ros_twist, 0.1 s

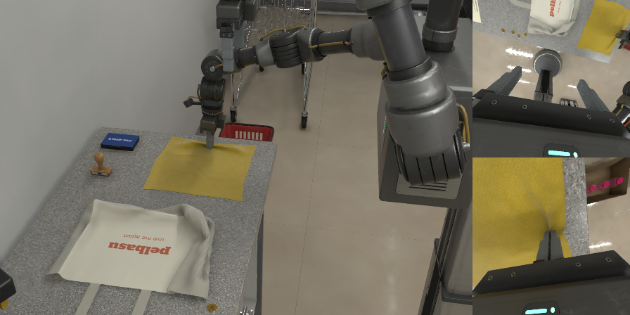R 630 -428 924, 9 0 -100, -2 -100 0, 2. L 455 37 1465, 0 0 -100, 0 -100 0, 110. Camera 239 1149 1969, 16 -81 -56, -98 -18 -1

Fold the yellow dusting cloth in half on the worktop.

right_twist: {linear: {x: -0.001, y: 0.059, z: 0.121}, angular: {x: -0.01, y: -0.09, z: 0.01}}
right_gripper: {position: 0.001}
left_twist: {linear: {x: 0.000, y: 0.000, z: 0.000}, angular: {x: 0.00, y: 0.00, z: 0.00}}
left_gripper: {position: 0.110}
